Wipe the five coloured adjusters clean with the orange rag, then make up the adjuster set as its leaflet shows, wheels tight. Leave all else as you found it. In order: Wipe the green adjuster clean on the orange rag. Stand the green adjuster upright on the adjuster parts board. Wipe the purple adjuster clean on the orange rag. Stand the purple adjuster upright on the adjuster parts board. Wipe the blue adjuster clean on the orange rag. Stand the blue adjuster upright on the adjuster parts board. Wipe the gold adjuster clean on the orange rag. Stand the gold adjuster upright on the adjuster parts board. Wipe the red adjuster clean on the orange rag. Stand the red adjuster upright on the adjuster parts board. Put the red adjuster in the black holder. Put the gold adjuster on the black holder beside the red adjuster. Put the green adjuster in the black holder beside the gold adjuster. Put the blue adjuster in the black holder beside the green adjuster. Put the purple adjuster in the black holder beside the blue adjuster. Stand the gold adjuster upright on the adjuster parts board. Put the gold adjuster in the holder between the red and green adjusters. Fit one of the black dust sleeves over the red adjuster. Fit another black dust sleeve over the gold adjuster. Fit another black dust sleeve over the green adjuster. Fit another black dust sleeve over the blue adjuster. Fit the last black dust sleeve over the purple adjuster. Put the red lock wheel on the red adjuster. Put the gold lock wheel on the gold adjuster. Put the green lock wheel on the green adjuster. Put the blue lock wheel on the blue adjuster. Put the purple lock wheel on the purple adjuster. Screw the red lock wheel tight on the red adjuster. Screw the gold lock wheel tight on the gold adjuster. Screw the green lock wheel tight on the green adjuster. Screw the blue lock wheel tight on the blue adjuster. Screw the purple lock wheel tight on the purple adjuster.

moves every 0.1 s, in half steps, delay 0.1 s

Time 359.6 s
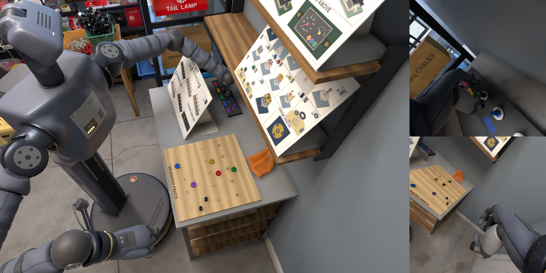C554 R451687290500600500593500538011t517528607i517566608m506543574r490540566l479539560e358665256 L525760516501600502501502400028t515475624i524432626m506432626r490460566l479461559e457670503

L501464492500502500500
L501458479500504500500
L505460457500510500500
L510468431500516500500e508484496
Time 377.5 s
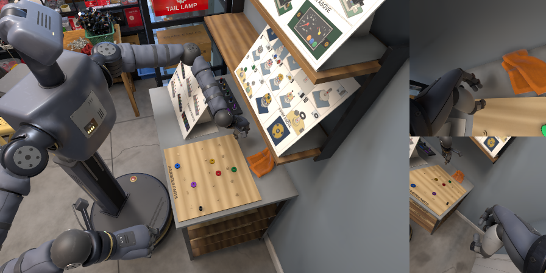C554 R451687290500600500593500538011t517528607i517566608m506543574r490540566l479539560e358665256 L532749422502600500421501439027t515474625i524432626m507432626r490460566l478461560e478669472

L440502397500528500500
L441502395499528502500e515510442
L441500393499526502500e515506437
L441498395500526500500e512508432
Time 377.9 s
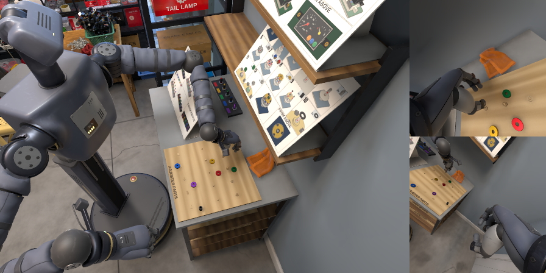C554 R451687290500600500593500538011t517528607i517566608m506543574r490540566l479539560e359665256 L520749400501600500410501456027t515474625i524432626m507432626r490460566l478461560e481672461

L439500394500526500500e508510431
L439500392499528502500e506510426
L441500393499528502500e502510424
L441500395499526502500e497512420
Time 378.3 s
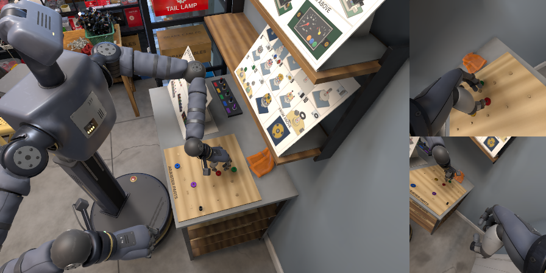C554 R451687290500600500593500538011t517528607i517566608m506543574r490540566l479539560e358665256 L507749377501600500403501475027t515474625i524432626m507432626r490460566l478461560e483674445

L441504400500526500500e493512421
L443512405500524500500e488514421
L450522416500522500500e484520428
L459534427500518500500e480524439
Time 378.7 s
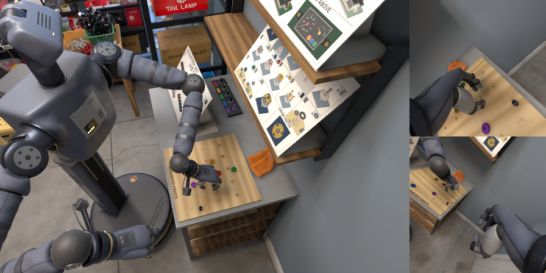C554 R451687290500600500593500538011t517528607i517566608m506543574r490540566l479539560e359665256 L495751356500600500400500493027t515474625i524432626m507432626r490460566l478461560e480677428

L471538447500514500500
L481534465499510502500
L491524484
L496514494498502499500
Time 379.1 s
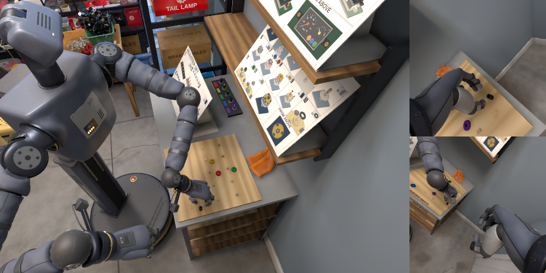C554 R451687290500600500593500538011t517528607i517566608m506543574r490540566l479539560e358665256 L489758346499600500400499502027t515474625i524432626m507432626r490460566l478461560e477681421

L498508499
L500502500
hold
hold
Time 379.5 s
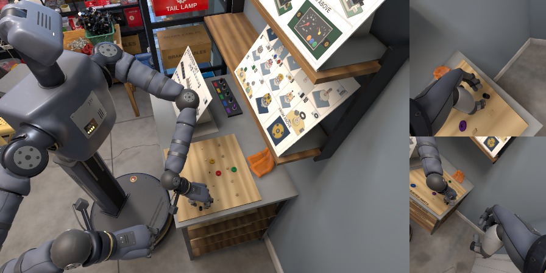C554 R451687290500600500593500538011t517528607i517566608m506543574r490540566l479539560e358665256 L489760345500600500400500503027t515474625i524432626m507432626r490460566l478461560e476682421

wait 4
L500510500
L502520501
L500530500
L500536500
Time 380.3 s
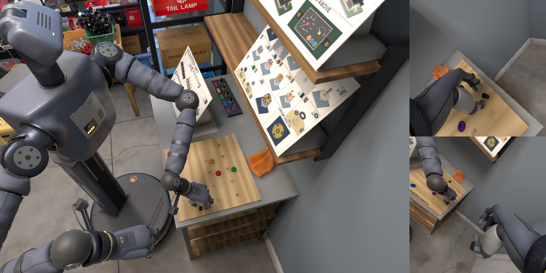C554 R451687290500600500593500538011t517528607i517566608m506543574r490540566l479539560e358665256 L489762345500600500400500503027t515474625i524432626m507432626r490460566l478461560e475684420

L500528500
L502516501
hold
hold
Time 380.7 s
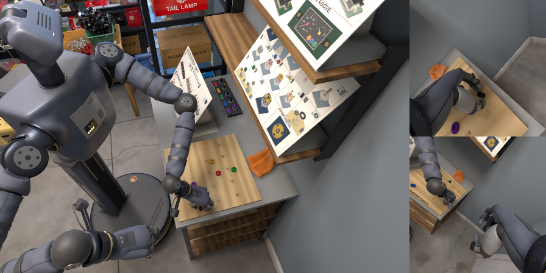C554 R451687290500600500593500538011t517528607i517566608m506543574r490540566l479539560e358665256 L489768345500600500400500503027t515474625i524432626m507432626r490460566l478461560e474687420

hold
Lt500494500i500507500m500506500
hold
Lt500494500i499507500m500506500
Lt500495500i499507500m500506500
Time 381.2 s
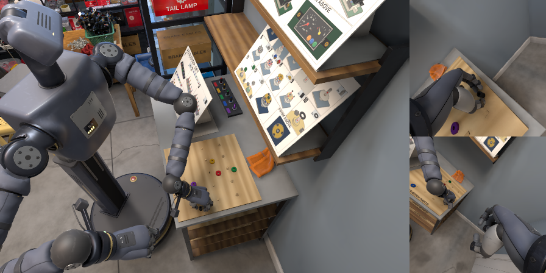C554 R451687290500600500593500538011t517528607i517566608m506543574r490540566l479539560e358665256 L489767345500600500400500503017t515469625i524438626m507437626r490460566l478461560e474687420

Lt500495500i500507500m500506500
Lt500495500i500507500m500506500
Lt500500499i500502499m500506499
hold
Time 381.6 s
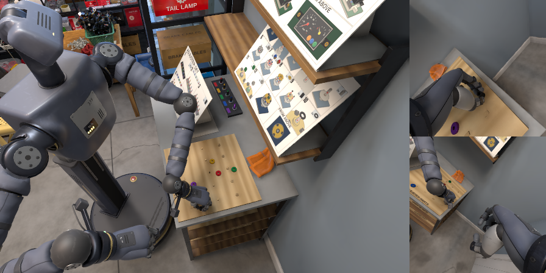C554 R451687290500600500593500538011t517528607i517566608m506543574r490540566l479539560e358665256 L489767345500600500400500503008t514466625i524443627m507443626r490460566l478461560e474687420

Lt501492498i499505498m499502499
Lt502486497i499507499m499502499r500500498l501500498
Lr500500497
Lt502490497i498508497m500503498l501500497
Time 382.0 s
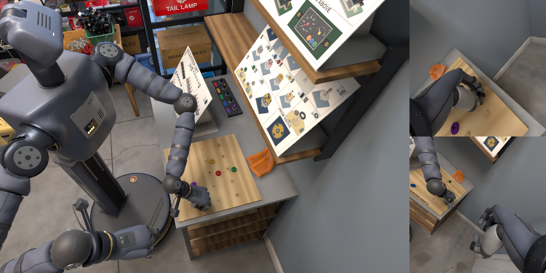C554 R451687290500600500593500538011t517528607i517566608m506543574r490540566l479539560e358665256 L489767345500600500400500503006t514465625i525443627m506445626r490460565l479461559e474687420

Lr500500497l501500497
L500500500m500504498r500500497e503492497
L500494500
L501482503t502490497r500500497l500500498
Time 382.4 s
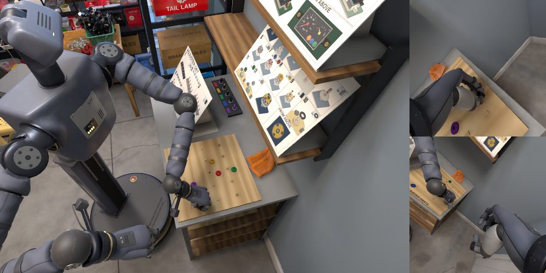C554 R451687290500600500593500538011t517528607i517566608m506543574r490540566l479539560e359665256 L489767345500600500400500503005t514465624i524444626m506445625r490460561l479461556e474686419

L503466510500498500500
L509450522t502489497r500499497l500500498
L518438539501498498500t503489497l500499498
L531440560501496496500e529456560
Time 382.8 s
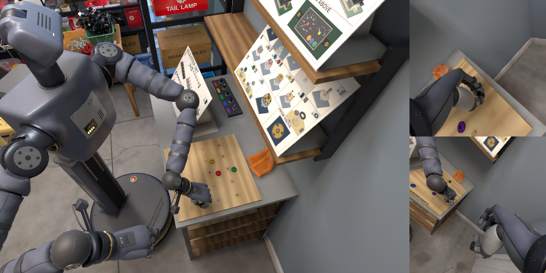C554 R451687290500600500593500538011t517528607i517566608m506543574r490540566l479539560e359665256 L490759348500600500400501502005t513465624i524444626m506445625r490459558l479461553e478681425

L542454582500492496500t503487497i498508498m500505498r500499499e527460578
L551474598499490497500t503487496i498508497l500499499e520470590
L558488609501486498500i498509497r499499499e512478596
L562496615503482499500r499499499l500499499e505480598
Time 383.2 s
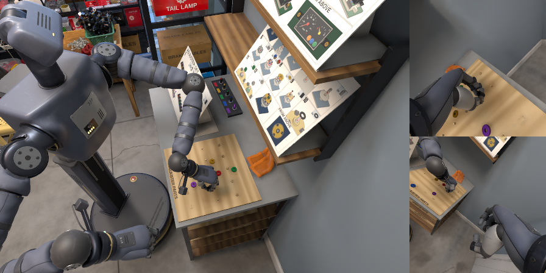C554 R451687290500600500593500538011t517528607i517566608m506543574r490540566l479539560e358665256 L500751366503600499400503496005t514464625i524444626m507445626r490458557l478460552e483674443

L564498617503482499500e498482593
L566498616502480501500e493482589
L565496613501480503500e489482583
L567496612501478503500e486484574
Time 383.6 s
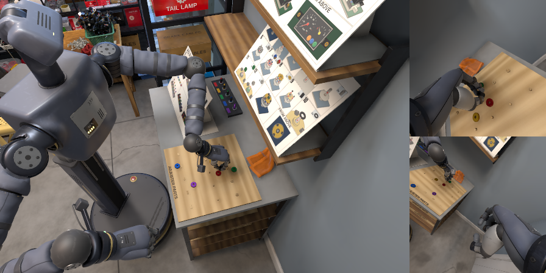C554 R451687290500600500593500538011t517528607i517566608m506543574r490540566l479539560e358665256 L514750391503600501402504482005t514464624i525444626m507445626r490458556l478459551e481670462

L567496612502474501500e484482567
L566496611500470500500e483486558
L563496613499466502500e485488548
L559498611501462503500e486490539
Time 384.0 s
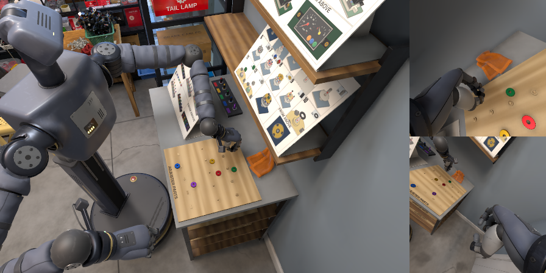C554 R451687290500600500593500538011t517528607i517566608m506543574r490540566l479539560e358665256 L528749415502600502407502463005t514464624i525444626m507445626r490458556l478459551e478667475

L550498612501460503500e485496535
L537498614499458502500e482494538
L519496618499456502500e481492540
L503496620500456500500e478494543
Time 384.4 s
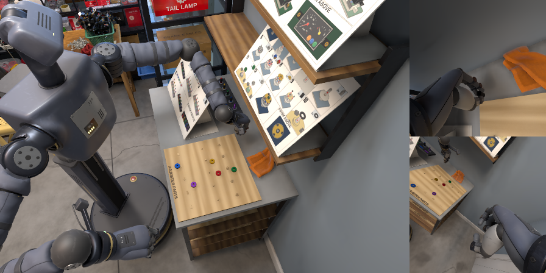C554 R451687290500600500593500538011t517528607i517566608m506543574r490540566l479539560e358665256 L537749439499600501423500437005t514464624i525444626m507445626r490458556l478459551e474665483

L492496621501456498500e471494549
L485498622501456498500e469492548
L482500623501458498500
L487504617501460498500t504488496i497510496m499505497r500499500l500499500
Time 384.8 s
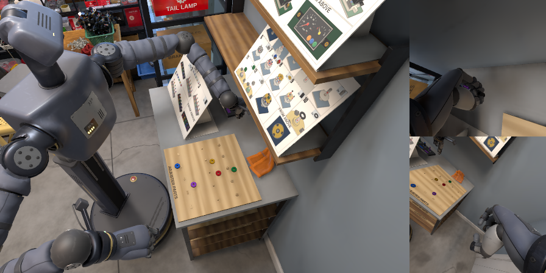C554 R451687290500600500593500538011t517528607i517566608m506543574r490540566l479539560e359665256 L536748465500600501447501415005t514464624i525444626m507445626r490458556l478459551e468664494

L490514607503460499500
L497520589502466501500
L500524564500476500500
L501518537500488500500
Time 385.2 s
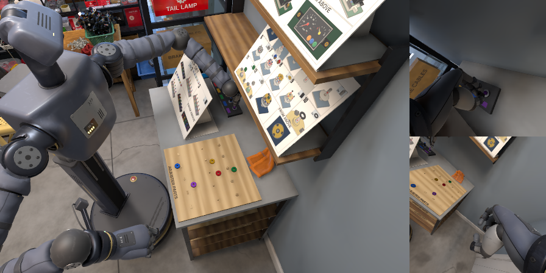C554 R451687290500600500593500538011t517528607i517566608m506543574r490540566l479539560e359665256 L534751487500600501471501404005t514465624i524445626m506445625r490457556l478458551e464666497

L498512516500494500500
L500504504
hold
hold
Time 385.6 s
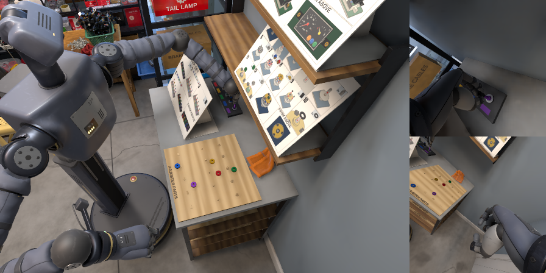C554 R451687290500600500593500538011t517528607i517566608m506543574r490540566l479539560e359665256 L534754490500600501475501403005t514465624i524445626m506445625r490457556l478458551e464667497

hold
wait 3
L499502497501500496500t504487496m500503499
L497504497501500492500
L497504497501500492500
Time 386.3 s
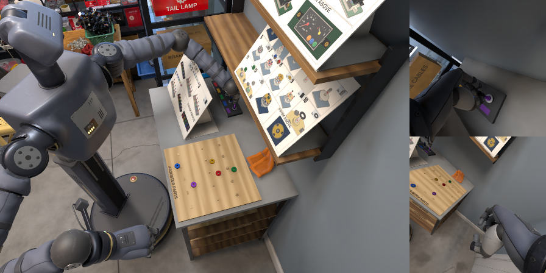C554 R451687290500600500593500538011t517528607i517566608m506543574r490540566l479539560e359665256 L534754489502600502475502403005t514465624i524445626m506445625r490457556l478458551e464667497

L496502499503500492500
L497502497502500494500
hold
hold
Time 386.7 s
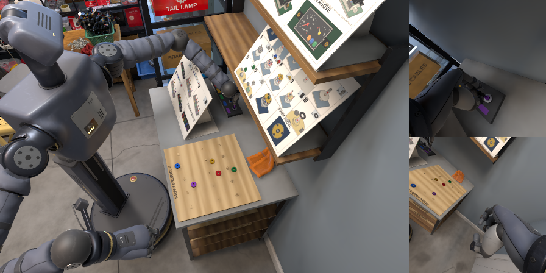C554 R451687290500600500593500538011t517528607i517566608m506543574r490540566l479539560e359665256 L534754489507600503475504403005t514465624i524445626m506445625r490457556l478458551e463667498

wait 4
L502500501
hold
L499504502
L499506502e503496497
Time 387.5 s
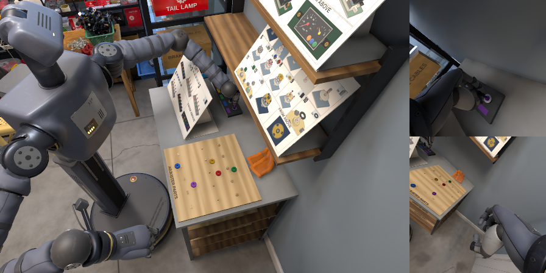C554 R451687290500600500593500538011t517528607i517566608m506543574r490540566l479539560e359665256 L534755489507600503475504403005t514465624i524445626m506445625r490457556l478458551e463667498

L500506500
L501506498
hold
hold
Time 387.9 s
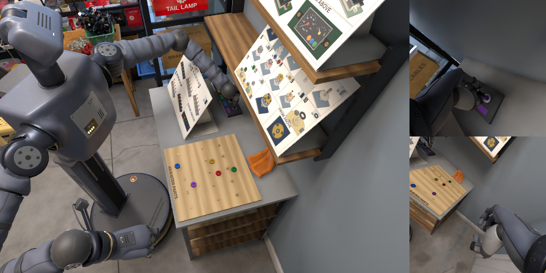C554 R451687290500600500593500538011t517528607i517566608m506543574r490540566l479539560e359665256 L534756489507600503475504403005t514465624i524445626m506445625r490457556l478458551e464667497

hold
hold
hold
hold
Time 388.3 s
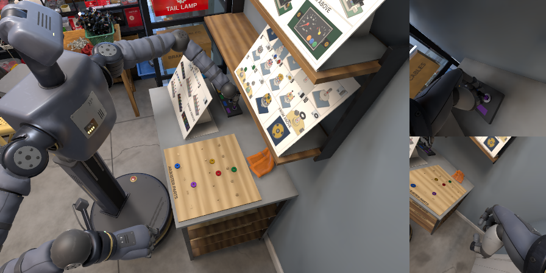C554 R451687290500600500593500538011t517528607i517566608m506543574r490540566l479539560e359665256 L534756489507600503475504403005t514465624i524445626m506445625r490457556l478458551e464667497

L500508500
L500514500
L500520500
L500520500
L500516500
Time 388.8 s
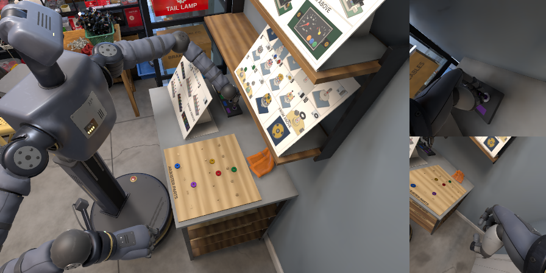C554 R451687290500600500593500538011t517528607i517566608m506543574r490540566l479539560e359665256 L534759489507600503475504403005t514465624i524445626m506445625r490457556l478458551e465669496

L500510500
L500504500
L500502500
hold
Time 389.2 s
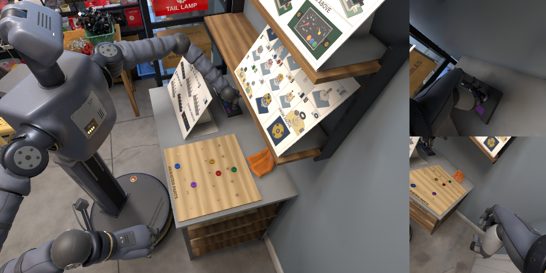C554 R451687290500600500593500538011t517528607i517566608m506543574r490540566l479539560e359665256 L534761489507600503475504403005t514465624i524445626m506445625r490457556l478458551e465670495

hold
Lt502490497i498508497m500502499
Lt501497499i499503499m500501500
Lt500501500i500499500m500499500
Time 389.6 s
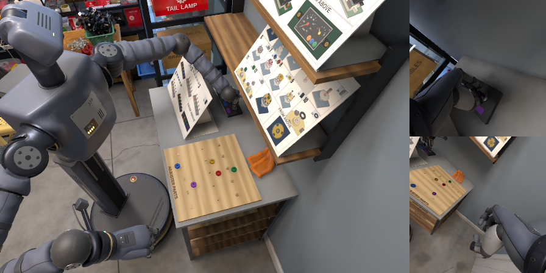C554 R451687290500600500593500538011t517528607i517566608m506543574r490540566l479539560e359665256 L534761489507600503475504403005t514465624i525445626m506445625r490457556l478458551e465670495

Lt500502500i500498500m500498500
Lt500503500i500497500m500496500
Lt501504500i500496500m500495500
Lt501508500i499489499m500490500r500502503l501502502
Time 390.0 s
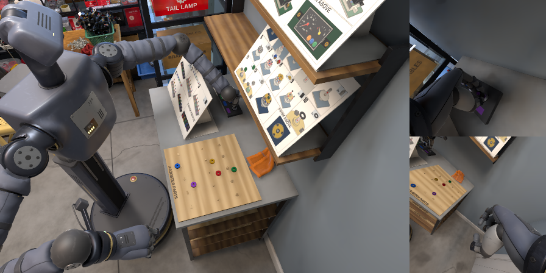C554 R451687290500600500593500538011t517528607i517566608m506543574r490540566l479539560e359665256 L534761489507600503475504403012t514469625i525441626m506441625r490457556l478458551e465670495

Lt501505500i499491499m500492500r500503504l500501503
Li499494500r500502506l500501504
Li500499500l500501503
Ll501502504
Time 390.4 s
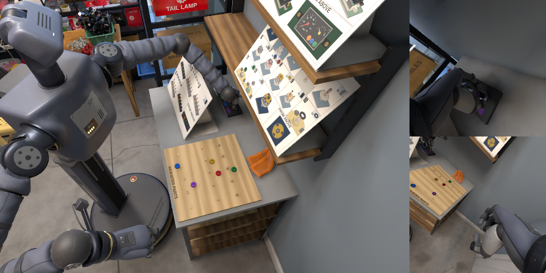C554 R451687290500600500593500538011t517528607i517566608m506543574r490540566l479539560e359665256 L534761489507600503475504403026t515474624i524432626m506433625r490460562l478460555e465670495

Lr500500502
Lr500500502l501501503
Lr500500502
Lr500500502
L500498500
L500490500
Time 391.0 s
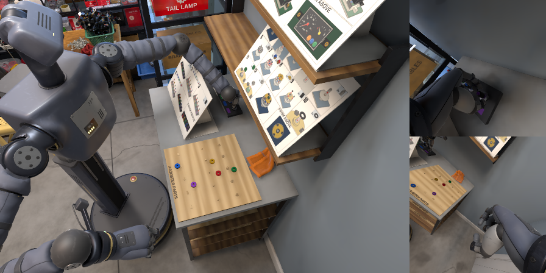C554 R451687290500600500593500538011t517528607i517566608m506543574r490540566l479539560e359665256 L534761489507600503475504403025t515474624i524433625m506433625r490460565l479461559e465670495

L500482500
L500478500
L498480499
hold
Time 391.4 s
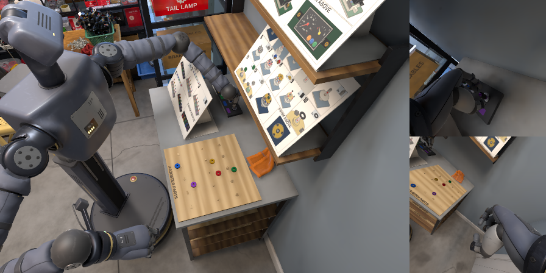C554 R451687290500600500593500538011t517528607i517566608m506543574r490540566l479539560e359665256 L534758489507600503475504403025t515474624i524433625m506433625r490460566l479461559e464668497

L500496500
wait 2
Lt500501500i500498501m500501500
Lt500509502i499489503m500509494
Lt500522502i497475502m499519478
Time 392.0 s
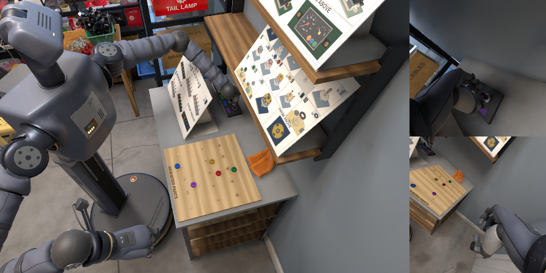C554 R451687290500600500593500538011t517528607i517566608m506543574r490540566l479539560e359665256 L534757489507600503475504403026t515474625i524432626m506434625r490460566l479461559e464668497

Lt500532499i495469498m499520462
Lt501529497i493473496m500514462
Li494485496m501505475
Lt500508498m501502490
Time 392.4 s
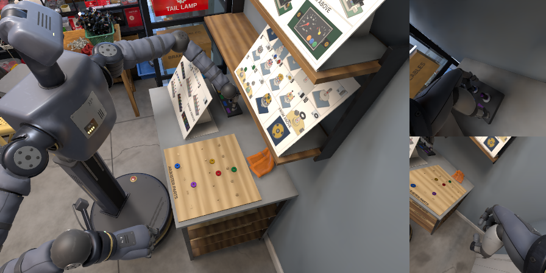C554 R451687290500600500593500538011t517528607i517566608m506543574r490540566l479539560e359665256 L534757489507600503475504403065t515508624i518398625m505457584r490460566l479461559e464668497

Lm501500495
Lm500499496
Lt500499500i500504501
Lt500491501i500516501
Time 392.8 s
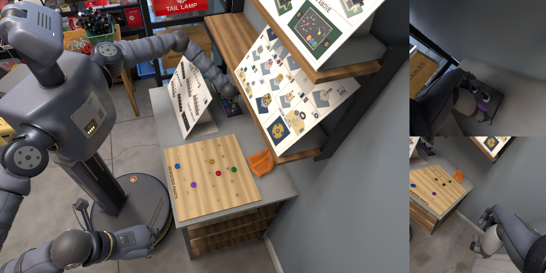C554 R451687290500600500593500538011t517528607i517566608m506543574r490540566l479539560e359665256 L534757489507600503475504403071t515512623i515394624m506457575r490460566l479461559e464668497

L501498498t500487501i500517497
L505498487t500487499i500514493
L512498474t500488493i501513483
L522504451499498502500t500488486i501511486
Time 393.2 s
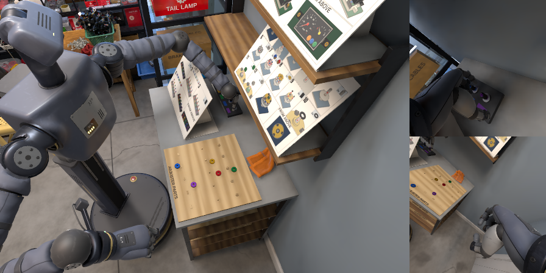C554 R451687290500600500593500538011t517528607i517566608m506543574r490540566l479539560e359665256 L535757487507600503475504403047t515497624i515415619m506456574r490460566l479461559e465668495

L531508426499496502500t501489484i501510491
L540510404499494502500t501489489i500503498e550520416
L543510390499492502500t500495495i500504500e552520400
L538508384499494502500t500497498i500502500e542522396
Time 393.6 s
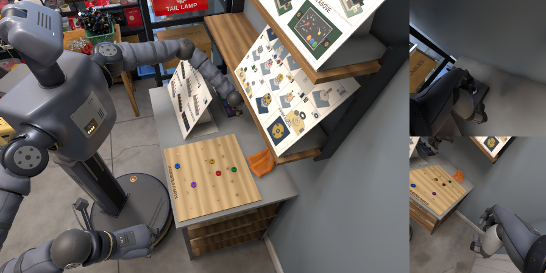C554 R451687290500600500593500538011t517528607i517566608m506543574r490540566l479539560e358665256 L542758471505600502479503402026t516483607i516426608m506456574r490460566l479461559e475672479

L526508384499494502500i500501500e533524397
L509504384499494502500t500497499i500503499m500500499r500500499l500499499
L491502384500494500500i500501500m501500500r500500501l500499500
L479502384500494500500t500499500i500502499m500500499r501500500
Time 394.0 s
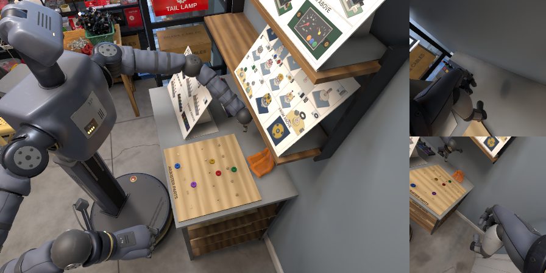C554 R451687290500600500593500538011t517528607i517566608m506543574r490540566l479539560e359665256 L546760446503600502483502401022t516480606i517429607m506456574r490460565l479461559e480677459

L473502383499492502500t500501500i500499500m500500501r500500501l500500501
L466500383499492504500t501499500e503508418
L459500385499494502500e502504420
L450498392499494502500
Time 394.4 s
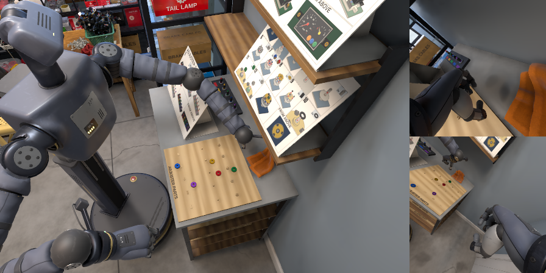C554 R451687290500600500593500538011t517528607i517566608m506543574r490540566l479539560e359665256 L539760421502600501489502401021t517479606i517429607m506456575r490460566l478461560e481679442

L438500403499494502500
L425500415497494501500
L413502423497494501500
L413508434499494504500
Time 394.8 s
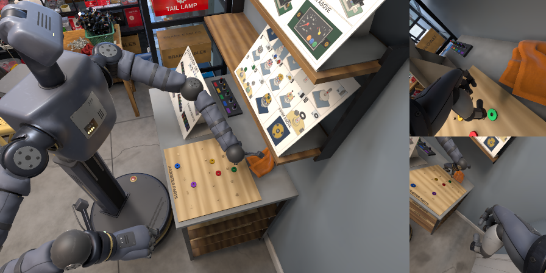C554 R451687290500600500593500538011t517528607i517566608m506543574r490540566l479539560e359665256 L525760401502600501493501400020t517478606i517428607m506456575r490460566l478461560e479682434

L422516446499494504500e490516475
L441522459
L461522473499498502500
L480520486
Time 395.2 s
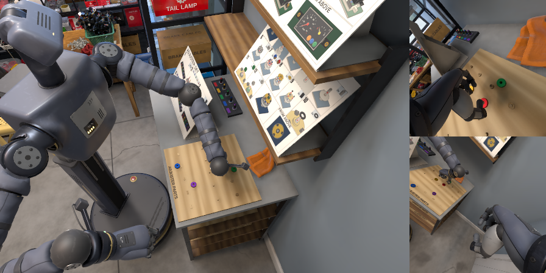C554 R451687290500600500593500538011t517528607i517566608m506543574r490540566l479539560e358665256 L510763390500600500496500400020t517478606i517428607m506456575r490460566l478461560e477685430

L492512497
hold
hold
L500500500
